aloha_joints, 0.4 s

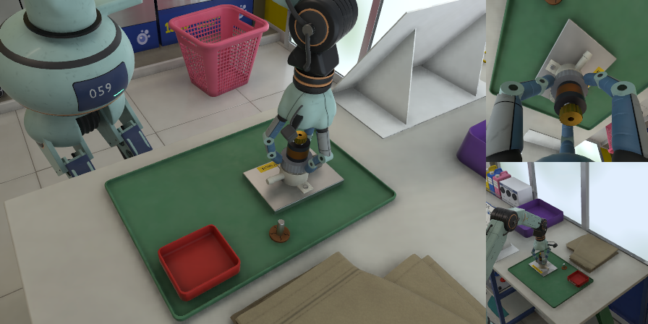R joints -5 44 77 -1 50 -159, 575 52 69, -1 0 -100, -97 26 1, 50, tips 0 -29 146, 30 18 146, -29 18 146. Torso joints 254. Camera 822 -419 531, -46 58 -68, 77 64 3
[-0.087, 0.769, 1.346, -0.020, 0.879, -2.779, 0.35, 0.000, -0.029, 0.146, 0.030, 0.018, 0.146, -0.029, 0.018, 0.146, 0.254]

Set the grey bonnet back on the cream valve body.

[-0.084, 0.767, 1.353, -0.024, 0.876, -1.958, 0.25, 0.000, -0.005, 0.135, -0.003, 0.000, 0.129, 0.003, 0.001, 0.130, 0.254]
